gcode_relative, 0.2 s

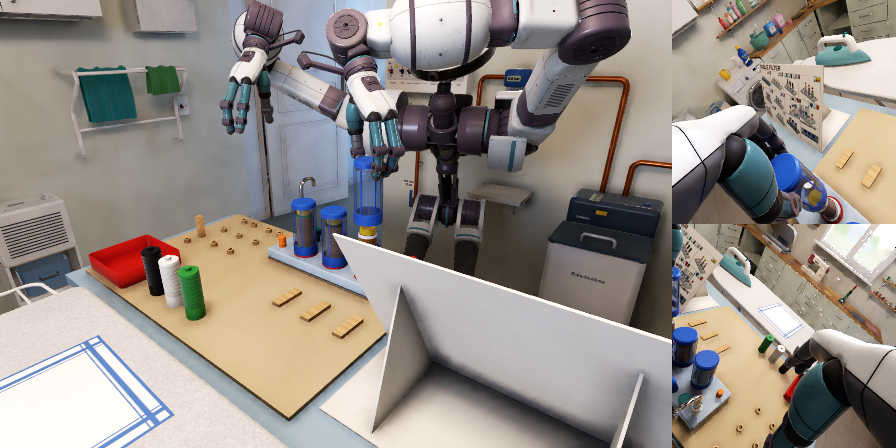R 576 -386 328, 0 0 -100, 100 0 0, 119, tips 21 -13 152, 30 130 154, 6 130 155. L 713 -45 280, 0 0 -100, -64 -77 0, 47, tips 22 -22 153, 30 -91 155, 5 -86 155. Base. Camera 1444 192 479, -85 -36 -38, -38 92 -2

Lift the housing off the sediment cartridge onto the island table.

T2 G91 G1 X0.8 Y1.1 Z15.2 A0.2 B0.1 C-5.4 S31.1
T2 M100 (middle) 0.1 -0.9 0.2
